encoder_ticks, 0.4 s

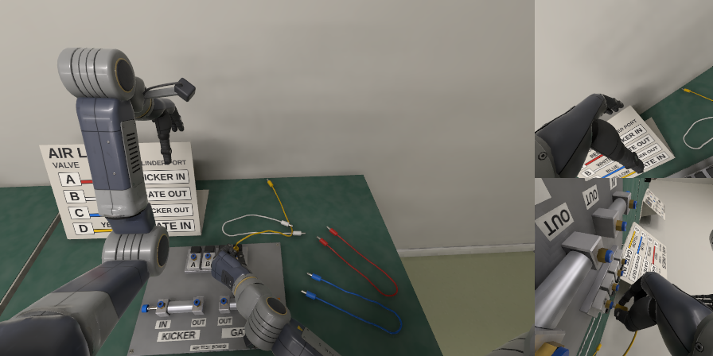R joints -17 -9 -34 100 -43 -32 -26, 406 72 76, 84 -16 -52, 21 98 5, 0, tips 17 35 124, 16 56 125, 7 45 62, -10 43 56, -22 42 51. L joints 3 58 -4 95 4 -115 3, 560 194 343, 0 0 -100, -100 0 0, 96, tips 15 12 123, 21 -106 124, 4 -106 125, -13 -107 122, -28 -104 102. Torso joints 685. Base. Camera 112 -3 695, 68 -3 -74, -5 -100 0
1851,1945,1664,3181,1558,1685,1756,0,17,35,124,16,56,125,7,45,62,-10,43,56,-22,42,51,2083,2703,1998,3126,2091,738,2085,96,15,12,123,21,-106,124,4,-106,125,-13,-107,122,-28,-104,102,685,0,0,2048

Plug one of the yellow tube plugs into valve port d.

1850,1945,1665,3182,1561,1684,1753,0,23,55,116,19,38,118,7,45,62,-11,43,57,-22,42,51,2083,2702,1998,3127,2091,738,2085,96,15,12,123,21,-106,124,4,-106,125,-13,-107,122,-28,-104,102,685,0,0,2048
